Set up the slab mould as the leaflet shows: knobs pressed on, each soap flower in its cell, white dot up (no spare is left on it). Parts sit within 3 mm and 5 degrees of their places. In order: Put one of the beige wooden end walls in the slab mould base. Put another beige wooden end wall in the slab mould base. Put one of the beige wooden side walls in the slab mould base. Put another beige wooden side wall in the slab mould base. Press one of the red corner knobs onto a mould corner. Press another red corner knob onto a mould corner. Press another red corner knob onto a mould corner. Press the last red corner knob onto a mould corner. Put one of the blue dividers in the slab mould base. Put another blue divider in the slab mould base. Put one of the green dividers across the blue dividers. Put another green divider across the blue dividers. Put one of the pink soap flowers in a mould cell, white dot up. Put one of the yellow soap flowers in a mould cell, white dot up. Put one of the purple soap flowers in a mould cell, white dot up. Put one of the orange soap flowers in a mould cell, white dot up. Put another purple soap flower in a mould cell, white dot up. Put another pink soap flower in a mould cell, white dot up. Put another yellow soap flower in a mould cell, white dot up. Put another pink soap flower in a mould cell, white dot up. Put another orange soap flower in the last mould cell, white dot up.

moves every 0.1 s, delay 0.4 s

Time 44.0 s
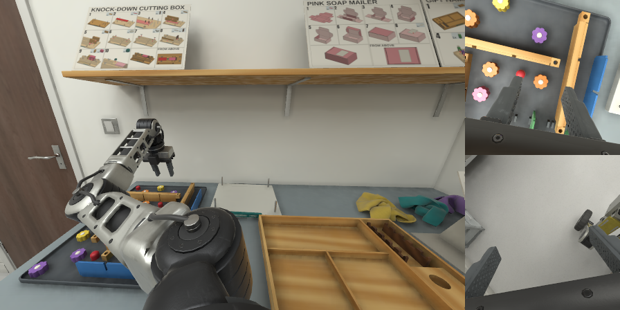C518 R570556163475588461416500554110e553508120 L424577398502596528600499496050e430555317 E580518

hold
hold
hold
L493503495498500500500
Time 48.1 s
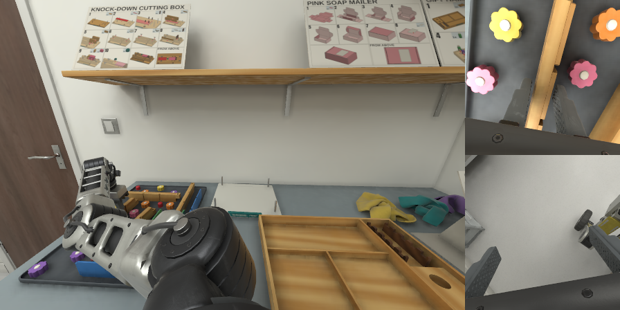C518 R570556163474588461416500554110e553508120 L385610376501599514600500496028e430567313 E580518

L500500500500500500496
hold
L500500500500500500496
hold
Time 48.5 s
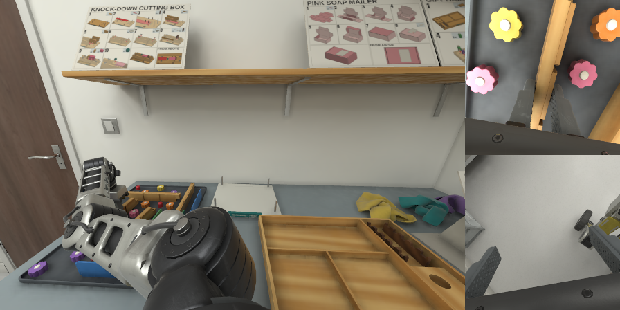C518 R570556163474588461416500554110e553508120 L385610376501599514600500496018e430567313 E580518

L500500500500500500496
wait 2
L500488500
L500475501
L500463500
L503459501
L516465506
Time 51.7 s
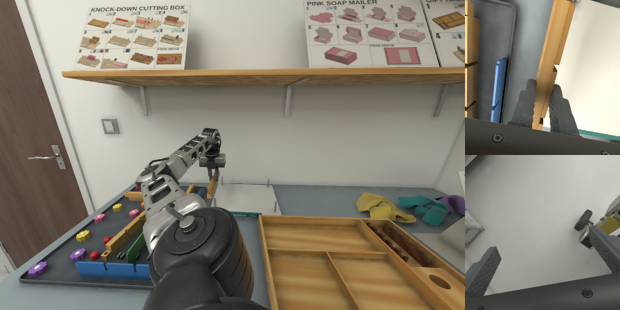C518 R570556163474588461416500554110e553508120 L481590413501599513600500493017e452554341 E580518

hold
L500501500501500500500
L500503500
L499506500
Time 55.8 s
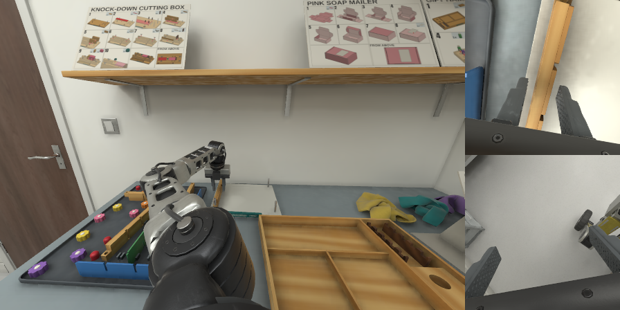C518 R570556163474588461416500554110e553508120 L483600414501599515600500494036e452556341 E580518

L485490491499483501500
L486494491499483501500e489493492
L486496491499483500500e488489492
L485496491499482500500e488488492
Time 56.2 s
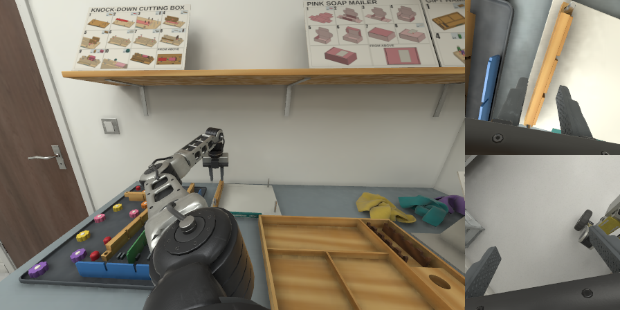C518 R570557163474588461416500554110e553508120 L479588412500599514600499508036e452554341 E580518

L485496491499482500500e489489492
L486496491500483500500e489489492
L486496491500483499500e488488491
L485497490499483499500e490489491
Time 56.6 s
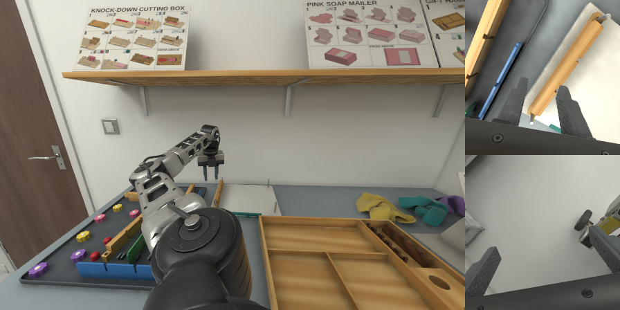C518 R570557163474588461416500554110e553508120 L473586408496599512594500534036e447550338 E580518

L486496491499483500500e492491492
L486497491499483500500e492491491
L486497491499483499500e492490491
L486495491499483499500
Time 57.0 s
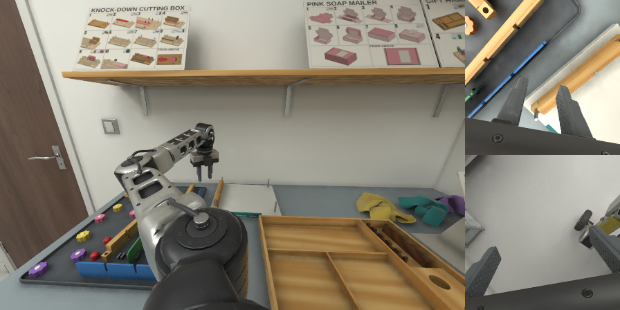C518 R570557163474588461416500554110e553509120 L467585404493599510582500558036e442546334 E580518

L486496490500483500500
L486497490500483500500
L486497491499483499500
L486497491499483499500
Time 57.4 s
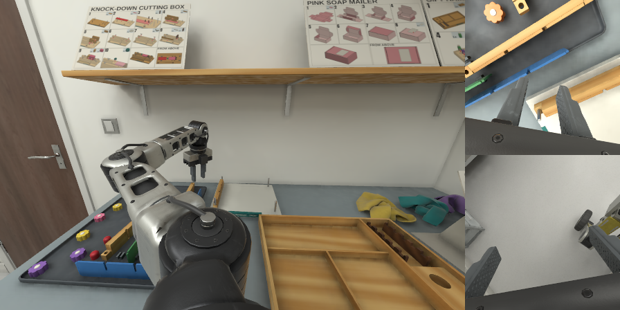C518 R570556163475588461416500554110e553508120 L460582399492599507561500579036e439541330 E580518

L486497491499483500500
L486497491500483500500
L487497492500484499500
L489497493500486499500e495503494
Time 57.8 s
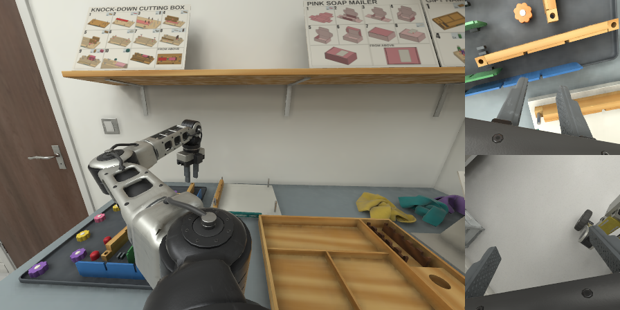C518 R570556163474588461416500554110e553508120 L454580395491600504539500592036e436540326 E580518

L492498494500490500500
L494499496500493500500
hold
hold
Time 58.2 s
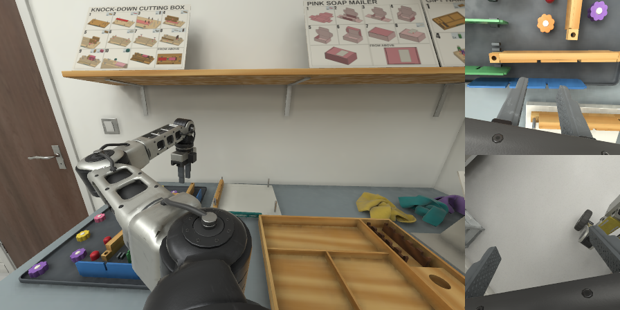C518 R570557163474588461416500554110e553509120 L448580391491600502517499599036e433541323 E580518

L500500500
hold
hold
Le500486498
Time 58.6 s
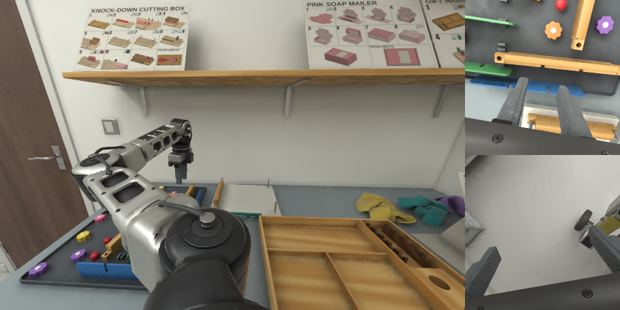C518 R570557163474588461416500554110e553509120 L447580391491600501512500599036e432541322 E580518

Le501472495
Le503467495
Le505468496
Le508468497
Le511468498
Le513469499
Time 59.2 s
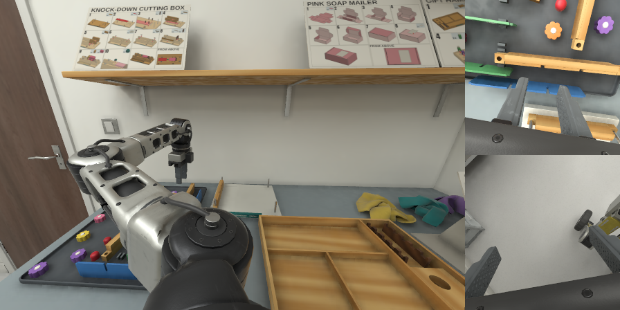C518 R570556163475588461416500554110e553508120 L447579391491600501512500599036e433531321 E580518

Le515471500
Le517473501
Le519475502
Le521476503
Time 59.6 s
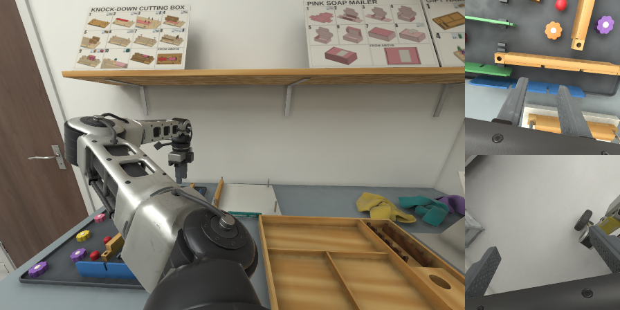C518 R570557163474588461416500554110e553508120 L447579391491600501512500599036e437517320 E580518

Le522478504
Le523480505
Le524483506
Le525485507
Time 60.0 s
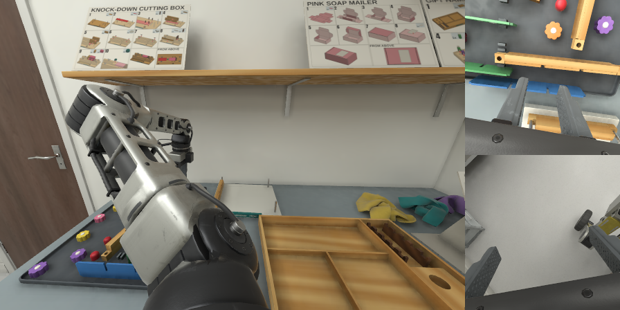C518 R570557163474588461416500554110e553508120 L447579391491600501512500599036e446506320 E580518

Le526488507
Le526490508
Le525492508
Le525493509
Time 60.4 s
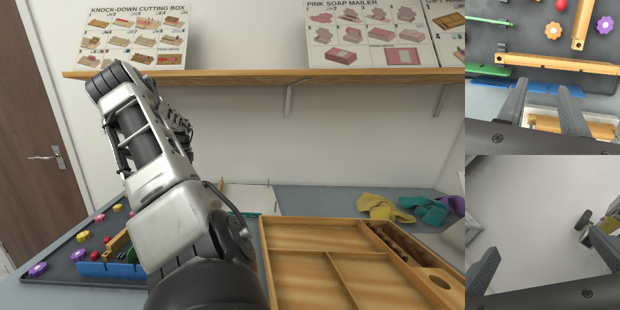C518 R570557163475588461416500554110e553508120 L447579391491600501512500599036e456498323 E580518

Le526495509
Le526498509
L500501499499499500500e524500509
L497501498500496500500e515500506
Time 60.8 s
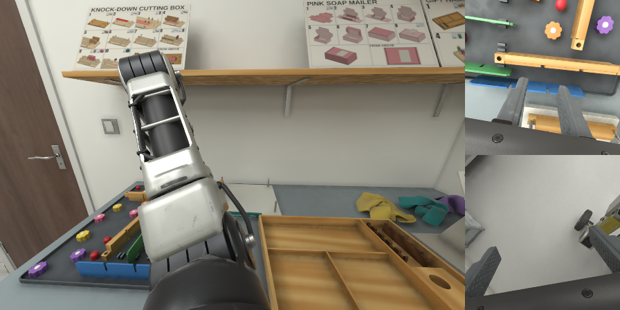C518 R570557163475588461416500554110e553508120 L447579391491600501512500599036e468494326 E580518

L493501495500492500500
L490502491500488500500
L487503489500485500500
L486503488500484500500
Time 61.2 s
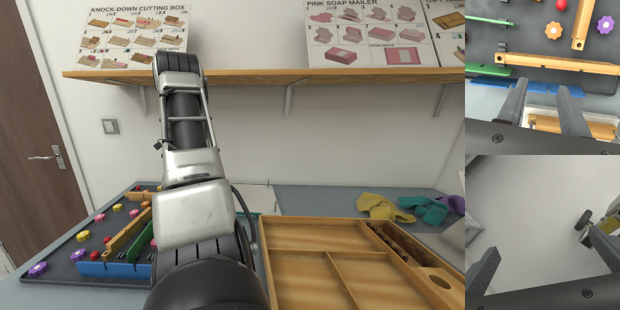C518 R570557163474588461416500554110e553508120 L447579390491600501511500599036e477494330 E580518

L486503488500483500500
L485503488500483500500
L485503488500483500500
L486504488500483500500
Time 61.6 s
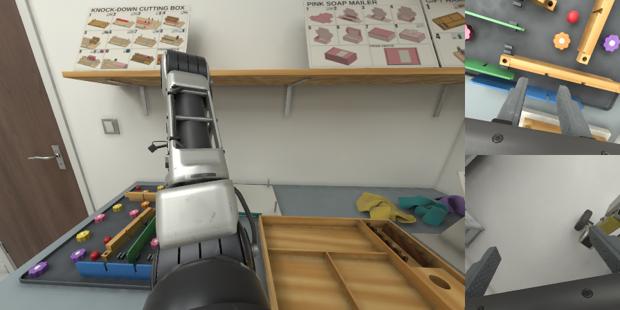C518 R570557163474588461416500554110e553508120 L442580387491600499492500600036e477494330 E580518

L486504488500483500500
L486504487500484500500
L486504487499484500500
L486503488500483500500
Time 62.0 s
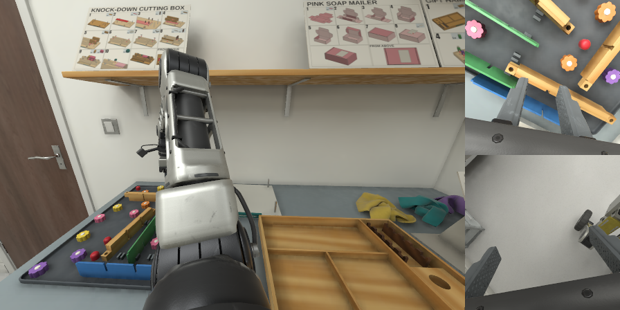C518 R570557163474588461416500554110e553508120 L436582381492600498466500594036e476494330 E580518

L485503489500483500500
L486503488500483500500
L486503488500483500500
L486503488500483500500
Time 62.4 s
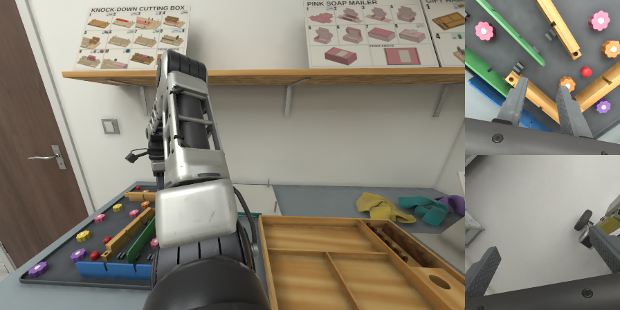C518 R570557163474588461416500554110e553508120 L429584375493600495441500581036e475495330 E580518

L486503488500484500500
L485503488500484500500
L485504488500483500500
L486504488499483500500
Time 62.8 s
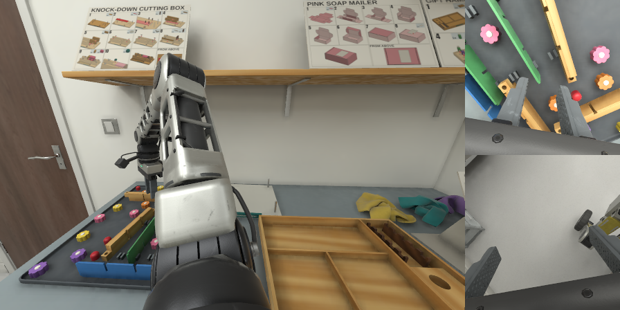C518 R570557163474588461416500554110e553508120 L423585370495600494424500565036e473496331 E580518

L487503488499484500500
L487503490500485500500
L488502491500487500500
L491502493500490500500
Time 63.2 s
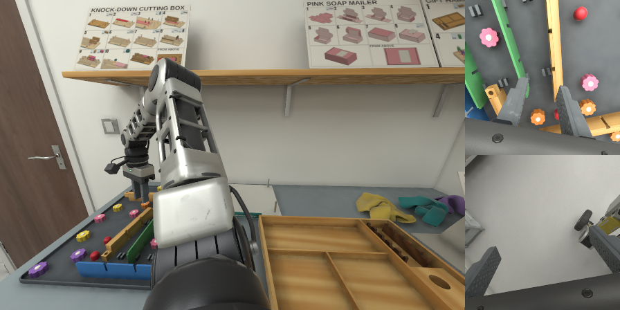C518 R570557163474588461416500554110e553508120 L416587364497600492409500541036e471498332 E580518

L494501494500493501500
L497501497500496501500
L499500499500498500500
hold
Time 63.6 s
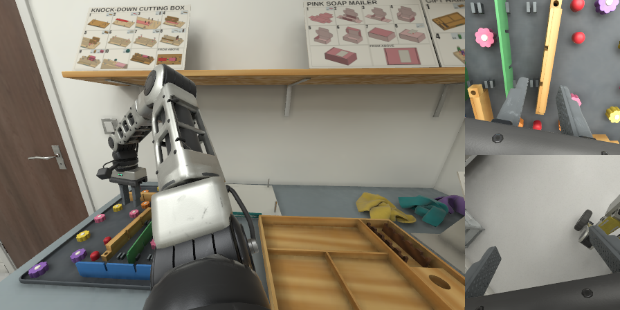C518 R570557163474588461416500554110e553508120 L411588360499600492402501522036e468500332 E580518

L500500500
L500501500
L500506500
L500513500
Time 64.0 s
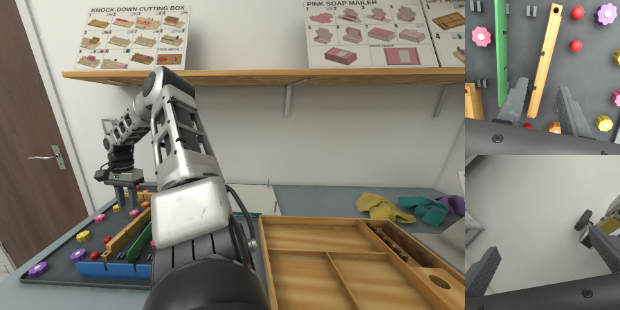C518 R570557163474588461416500554110e553508120 L411588359499600492402500518036e468501332 E580518

L500520500
L500525500
L500528500
L499528500
